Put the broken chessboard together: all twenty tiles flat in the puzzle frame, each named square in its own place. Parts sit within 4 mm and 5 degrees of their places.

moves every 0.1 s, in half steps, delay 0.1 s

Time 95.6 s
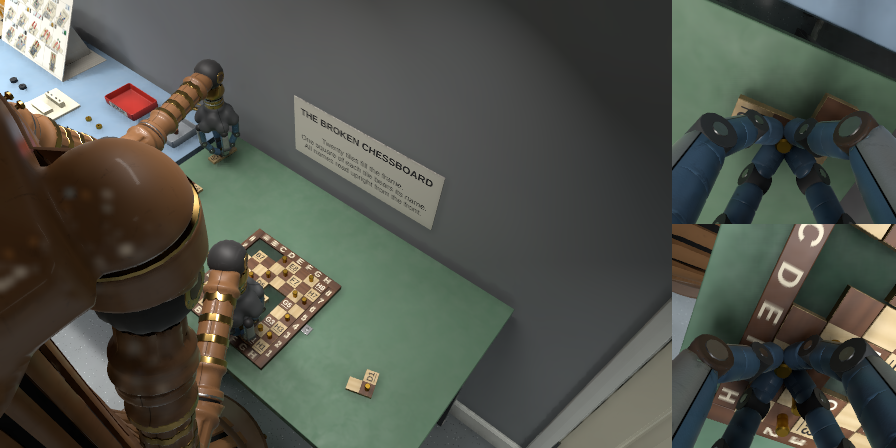C550 R450794407500600500584500554008t500485678i514500678m500513678r486500678e442737304 L415793567500600500452500588007t500514678i514500678m500487678r487500678e375718471

Rt500498500i502500500m500502500r499500500 L513456473500488500500
R499496498t500498499i502500499m500502499r498500499 L521462450500478500500
R499492498t500497499i503500499m500503499r497500499 L531472431500468500500
R501480497t500494500i507500500m500506500r494500500 L539482416498460501500
R503470496t500495501m500506501r494500501 L544488404497456499500
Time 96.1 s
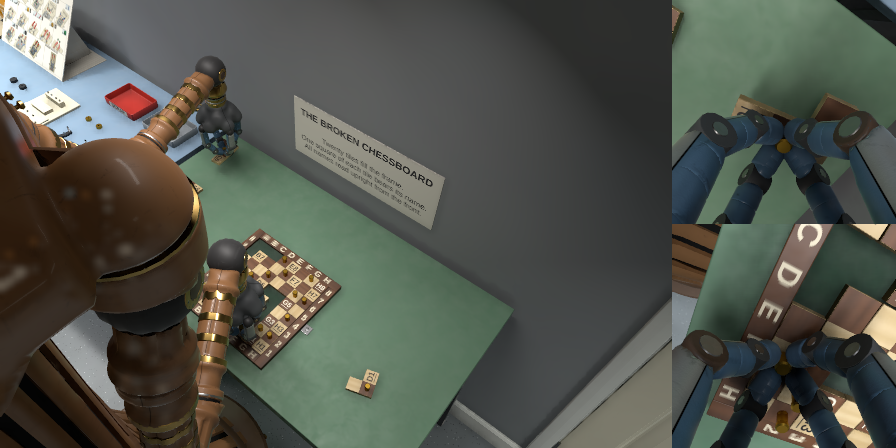C550 R450792407500600500584500554017t500481677i518500677m500517677r482500677e442737304 L422784553500600501432500574007t500514678i514500678m500487678r487500678e375725460

R513468491500496500500i505500501 L547496400497454499500
R530468484500490500500m500503501 L547500400498452501500
R554474474500480500500 L545500401498452501500
R578480463500472500500 L545500401498452501500
R597490453500466500500 L547500400497454499500m501516491r516500491
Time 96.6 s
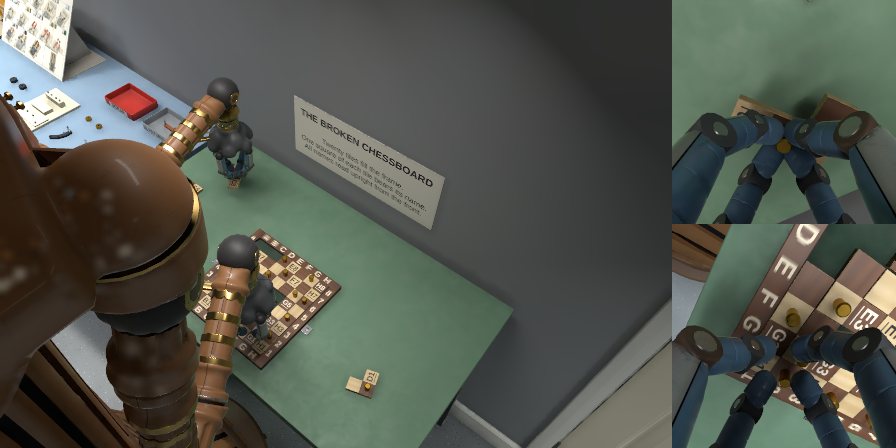C550 R462784402500600500575500566025t500477679i522500678m500522679r478500678e443736302 L434784526500600501407500536007t500514678i514500678m500487678r487500678e376733442

R609496449500462500500 L547500400497454499500
R612500447499460498500e516496483 L545500401498454501500
R612500447499460498500 L546500403500454500500
R612500447499460498500 L546500403499454498500
R612500447501460497500 L544498404497452499500
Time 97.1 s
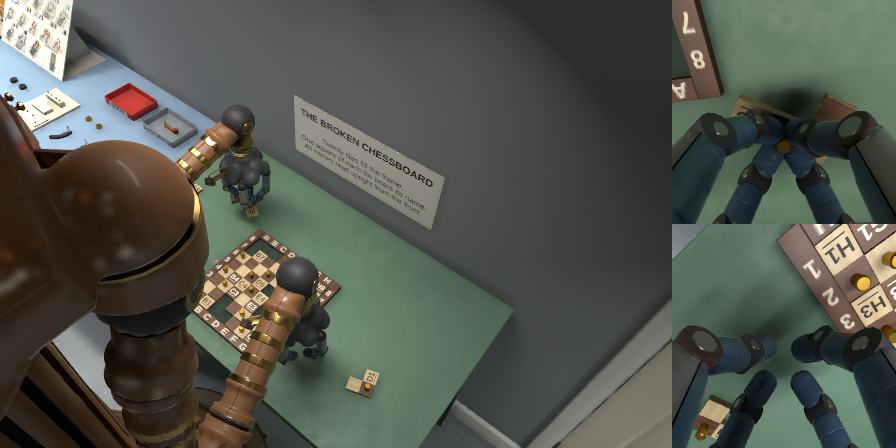C550 R493784387499600500545500589025t500477679i522500678m500522679r477500678e446735297 L447784499500600501400500492007t500514678i514500678m500487678r487500678e374737428

R612502447501458497500 L542498405497452499500
R611506448499460498500 L542500405499454498500
R600510454498464496500 L540502413499460498500
R586512461500470496500e522504516 L533506426497466499500
R560514473500478496500e518502509 L522510448497474499500
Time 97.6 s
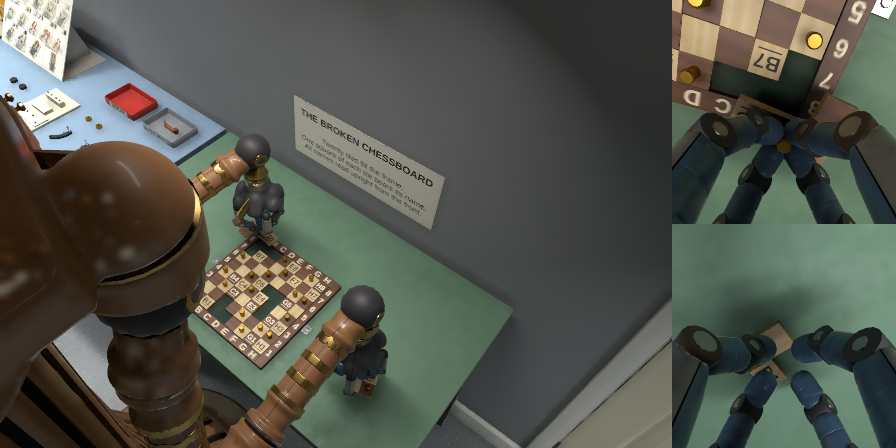C550 R521786374499600501511500599025t500477679i522500678m500522679r477500678e450736301 L458784475500600501412500453007t500514678i514500678m500487678r487500678e373738420

R536516483499486498500 L512514467499484498500
R514510493499494498500 L503510485499492498500
hold
hold
hold
